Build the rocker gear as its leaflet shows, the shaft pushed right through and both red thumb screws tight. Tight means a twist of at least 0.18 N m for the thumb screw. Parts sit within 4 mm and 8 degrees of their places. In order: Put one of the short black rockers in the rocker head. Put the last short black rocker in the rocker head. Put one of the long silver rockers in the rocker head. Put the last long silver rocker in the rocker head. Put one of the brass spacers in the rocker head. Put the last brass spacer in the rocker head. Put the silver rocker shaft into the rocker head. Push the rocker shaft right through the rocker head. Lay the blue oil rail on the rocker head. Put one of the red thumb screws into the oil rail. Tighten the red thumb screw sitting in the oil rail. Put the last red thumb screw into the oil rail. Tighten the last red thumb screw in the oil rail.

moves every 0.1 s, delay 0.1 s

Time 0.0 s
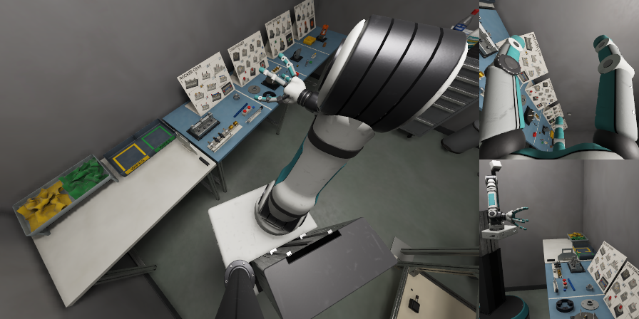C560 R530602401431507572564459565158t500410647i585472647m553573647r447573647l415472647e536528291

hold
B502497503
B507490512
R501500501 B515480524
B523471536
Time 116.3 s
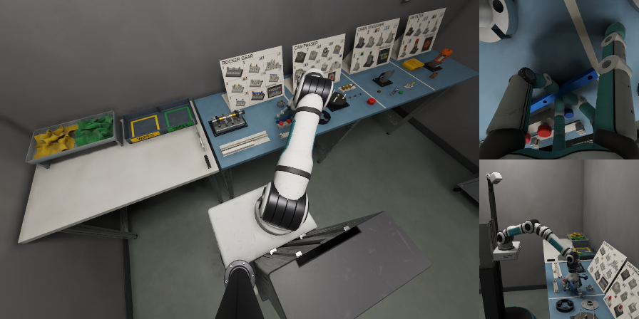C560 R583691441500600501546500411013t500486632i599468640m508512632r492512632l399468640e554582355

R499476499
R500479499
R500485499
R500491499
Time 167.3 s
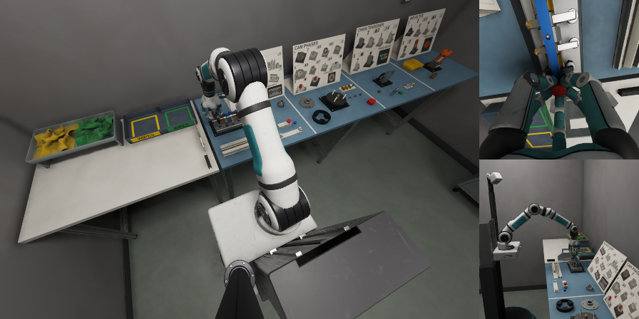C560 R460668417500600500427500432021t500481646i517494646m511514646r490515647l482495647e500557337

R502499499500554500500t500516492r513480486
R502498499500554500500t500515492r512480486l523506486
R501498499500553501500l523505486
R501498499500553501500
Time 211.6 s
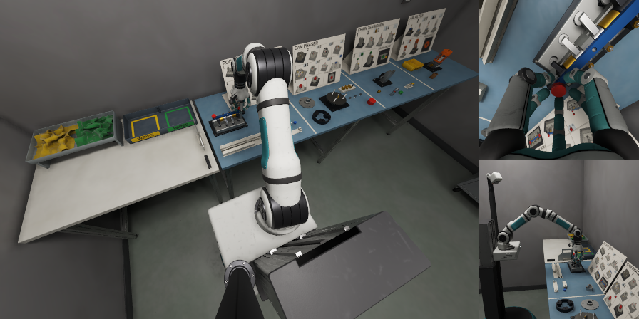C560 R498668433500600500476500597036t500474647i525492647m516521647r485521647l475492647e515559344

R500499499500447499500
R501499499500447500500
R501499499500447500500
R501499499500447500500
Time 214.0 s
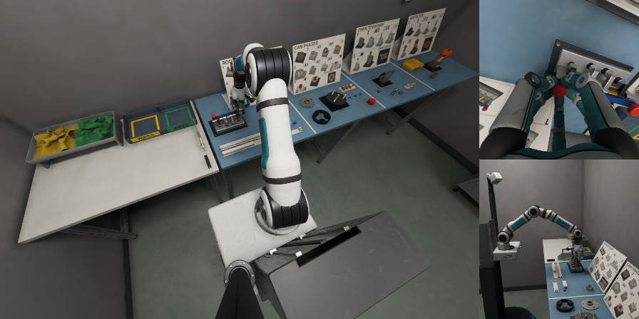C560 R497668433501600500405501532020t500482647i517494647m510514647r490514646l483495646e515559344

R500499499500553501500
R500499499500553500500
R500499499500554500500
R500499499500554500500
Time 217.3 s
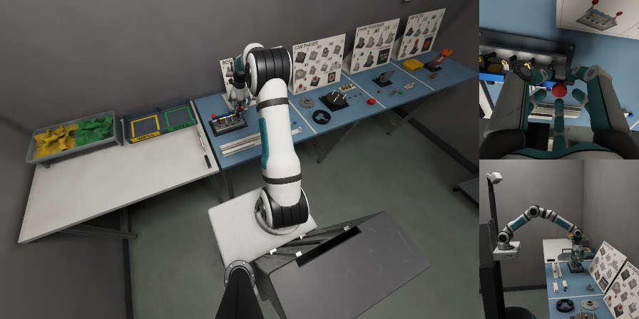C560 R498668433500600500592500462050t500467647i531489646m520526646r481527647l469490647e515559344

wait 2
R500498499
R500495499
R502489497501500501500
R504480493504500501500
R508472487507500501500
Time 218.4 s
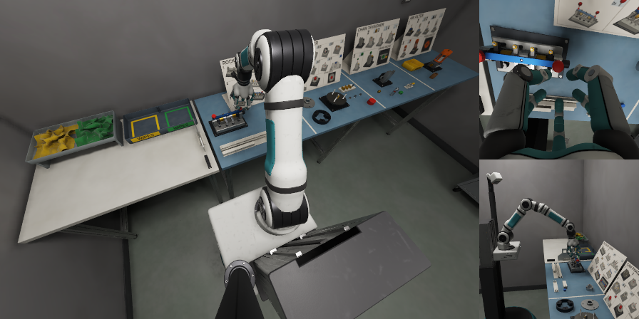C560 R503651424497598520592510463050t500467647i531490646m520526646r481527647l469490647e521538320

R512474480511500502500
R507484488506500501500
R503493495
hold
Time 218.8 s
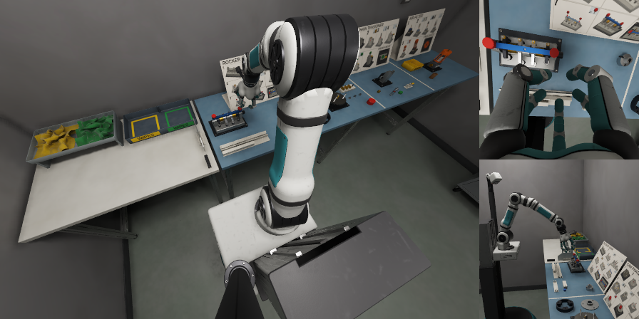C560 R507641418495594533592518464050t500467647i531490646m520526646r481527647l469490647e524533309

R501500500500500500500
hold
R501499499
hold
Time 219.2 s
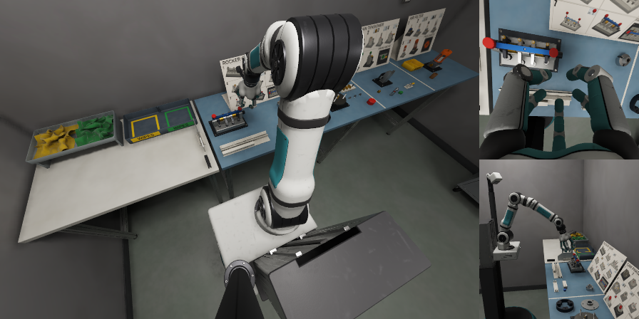C560 R507641418495594534592518465050t500467647i531490646m520526646r481527647l469490647e524532308

hold
hold
hold
hold
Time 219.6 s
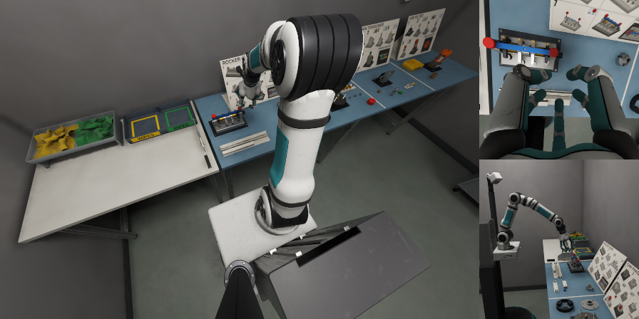C560 R507641418495594534592518465050t500467647i531490646m520526646r481527647l469490647e524532308

hold
hold
hold
hold
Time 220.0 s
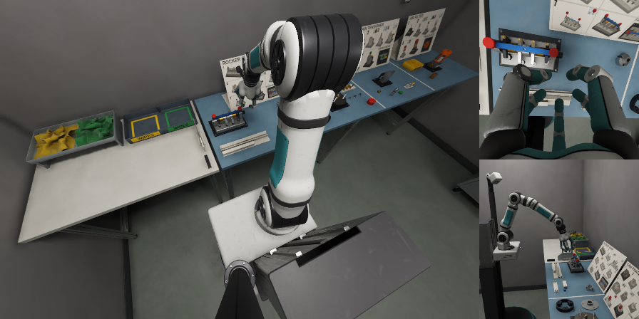C560 R507641418495594534592518465050t500467647i531490646m520526646r481527647l469490647e524532308

done
